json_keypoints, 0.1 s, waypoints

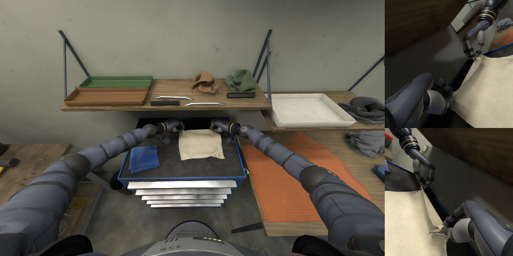R 657 -125 1038, 33 34 -88, 62 62 48, 0, tips 14 40 124, 21 53 126, 4 52 125, -13 47 122, -28 49 109. L 657 72 1037, 33 -34 -88, -62 62 -47, 0, tips 15 -46 121, 22 -57 126, 4 -50 123, -12 -50 122, -28 -52 109. Base. Head 0 49. Camera 129 0 1649, 66 0 -75, 0 -100 0
{"right": {"points": [616.9, -166.3, 1143.4, 650.5, -131.4, 1033.2, 663.0, -119.0, 1042.7], "thumb": [14.1, 40.0, 124.0], "index": [21.0, 52.6, 126.3], "middle": [4.3, 51.8, 125.1], "ring": [-12.7, 46.7, 121.9], "little": [-27.7, 48.9, 109.0]}, "left": {"points": [617.3, 112.1, 1143.1, 650.9, 77.8, 1032.7, 663.4, 65.4, 1042.1], "thumb": [15.1, -46.2, 121.5], "index": [22.4, -57.2, 125.9], "middle": [4.2, -50.0, 123.3], "ring": [-12.2, -49.7, 121.5], "little": [-27.8, -51.6, 109.5]}, "base": [0.0, 0.0, 0.000], "head": [0.001, 0.849]}

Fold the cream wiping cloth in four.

{"right": {"points": [663.6, -161.0, 1110.7, 692.7, -132.6, 997.4, 705.8, -120.0, 1005.7], "thumb": [17.4, 61.0, 115.3], "index": [19.6, 38.0, 120.1], "middle": [4.6, 46.1, 122.2], "ring": [-12.8, 46.9, 122.0], "little": [-27.6, 49.4, 108.9]}, "left": {"points": [662.4, 106.9, 1108.6, 691.9, 78.7, 995.3, 705.7, 65.4, 1004.2], "thumb": [17.1, -59.1, 115.5], "index": [20.5, -43.7, 120.8], "middle": [4.5, -49.7, 122.2], "little": [-27.7, -52.5, 109.5]}, "base": [0.0, 0.0, 0.001], "head": [0.001, 0.836]}
